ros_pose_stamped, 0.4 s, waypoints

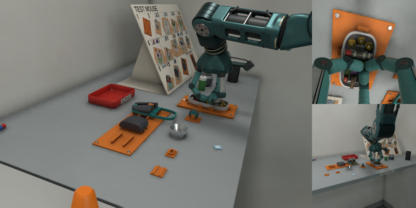R 239 -341 23, 0 0 -100, 84 54 0, 4, tips 0 -10 137, 9 5 137, -9 5 137. Base. Camera 633 317 307, -31 -87 -38, -95 30 8
pose: {position: {x: 0.2389, y: -0.3415, z: 0.0233}, orientation: {x: 0.482, y: 0.876, z: 0.001, w: 0.001}}
gripper: {position: 0.0041}
thumb: {thumb_x: 0.0000, thumb_y: -0.0098, thumb_z: 0.1370}
index: {index_x: 0.0094, index_y: 0.0054, index_z: 0.1373}
middle: {middle_x: -0.0090, middle_y: 0.0052, middle_z: 0.1368}
base: {forward: 0.0000, left: 0.0000, turn_left: 0.000}

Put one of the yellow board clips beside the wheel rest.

pose: {position: {x: 0.2399, y: -0.3415, z: 0.0212}, orientation: {x: 0.482, y: 0.876, z: 0.001, w: 0.002}}
gripper: {position: 0.0000}
thumb: {thumb_x: 0.0000, thumb_y: -0.0057, thumb_z: 0.1341}
index: {index_x: 0.0044, index_y: 0.0024, index_z: 0.1333}
middle: {middle_x: -0.0044, middle_y: 0.0027, middle_z: 0.1333}
